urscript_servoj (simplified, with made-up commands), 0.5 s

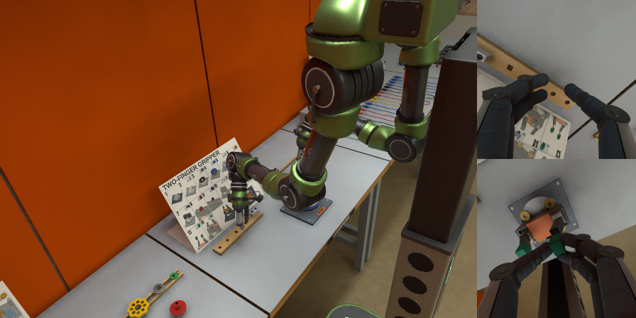R joints 8 -11 113 37 -94 109, 400 -204 1016, -6 -3 -100, -35 -94 5, 5, tips 0 -12 145, 12 13 146, -12 7 146. L joints -18 13 69 -27 -112 -45, 481 138 921, 0 0 -100, -50 86 0, 20, tips 0 19 145, 12 -18 146, -12 -18 147. Torso joints 844. Base. Camera -219 866 1883, 57 -61 -56, -77 -63 -10
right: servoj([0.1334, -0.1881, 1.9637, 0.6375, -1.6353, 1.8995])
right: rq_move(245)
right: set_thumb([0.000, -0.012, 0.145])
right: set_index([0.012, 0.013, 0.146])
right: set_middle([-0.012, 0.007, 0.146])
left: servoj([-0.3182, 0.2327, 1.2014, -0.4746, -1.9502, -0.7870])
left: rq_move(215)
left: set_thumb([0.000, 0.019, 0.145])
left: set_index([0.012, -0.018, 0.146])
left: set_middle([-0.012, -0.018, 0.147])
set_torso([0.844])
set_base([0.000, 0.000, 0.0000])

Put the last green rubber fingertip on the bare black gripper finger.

right: servoj([0.1336, -0.1902, 1.9223, 0.6372, -1.6016, 1.8744])
right: rq_move(255)
right: set_thumb([0.000, -0.007, 0.144])
right: set_index([0.012, 0.003, 0.143])
left: set_thumb([0.000, 0.019, 0.146])
set_base([0.000, 0.000, 0.0001])
